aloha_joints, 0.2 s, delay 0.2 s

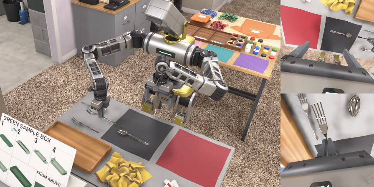R joints 77 40 -85 93 -100 87 -38, 477 -183 904, 0 0 -100, -100 -1 0, 6. L joints 91 31 -65 94 93 -115 64, 446 133 1113, 0 0 -100, 0 -100 0, 110. Torso joints 431. Base. Camera 1433 566 1952, -71 -38 -59, -50 86 5
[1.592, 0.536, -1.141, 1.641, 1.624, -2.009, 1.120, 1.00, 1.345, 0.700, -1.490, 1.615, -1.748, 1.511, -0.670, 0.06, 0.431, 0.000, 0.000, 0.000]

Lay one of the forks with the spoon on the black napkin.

[1.592, 0.537, -1.141, 1.641, 1.624, -2.009, 1.120, 1.00, 1.352, 0.521, -1.494, 1.581, -1.762, 1.536, -0.529, 0.00, 0.431, 0.000, 0.000, 0.000]
